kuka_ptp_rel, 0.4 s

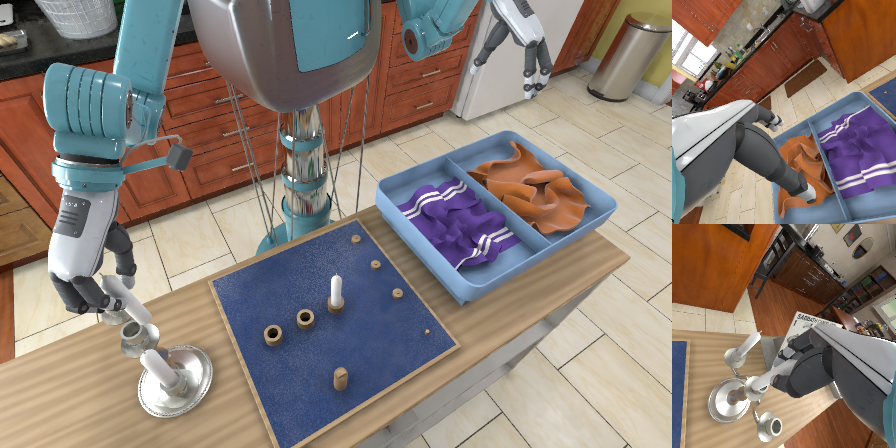R joints 3 32 33 112 9 -98 33, 346 -579 306, 0 0 -100, 50 -87 0, 10, tips 15 35 124, 24 61 125, 6 61 125. L joints 30 1 -21 123 -3 -114 20, 448 126 372, 0 0 -100, -100 0 0, 96, tips 15 12 123, 21 -106 124, 4 -106 125. Torso joints 478. Base. Camera 702 -559 713, -46 46 -75, 69 72 2

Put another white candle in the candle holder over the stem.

R: PTP_REL {A1 -0.28, A2 0.26, A3 1.36, A4 -2.38, A5 -0.71, A6 1.38, A7 0.14}
R: GRIP(0.0)
